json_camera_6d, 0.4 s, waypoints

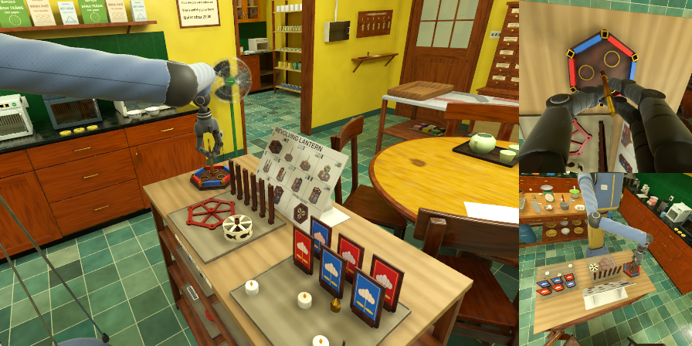R -220 -86 1386, 7 84 53, 83 -35 44, 0, tips 0 -10 176, 15 13 178, -15 2 175. Base. Camera 679, -5 -89 -45
{"arm": {"position": [-0.220, -0.086, 1.386], "rotation": [-0.560, -0.406, 0.722, 0.825, -0.349, 0.444], "gripper": 0.000, "thumb": [0.000, -0.010, 0.176], "index": [0.015, 0.013, 0.178], "middle": [-0.015, 0.002, 0.175]}, "base": [0.000, 0.000, 0.000]}

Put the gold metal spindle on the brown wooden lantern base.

{"arm": {"position": [-0.220, -0.086, 1.386], "rotation": [-0.561, -0.405, 0.722, 0.825, -0.349, 0.445], "gripper": 0.016, "thumb": [0.000, -0.022, 0.177], "index": [0.015, 0.020, 0.178], "middle": [-0.015, 0.016, 0.177]}, "base": [0.000, 0.000, 0.000]}
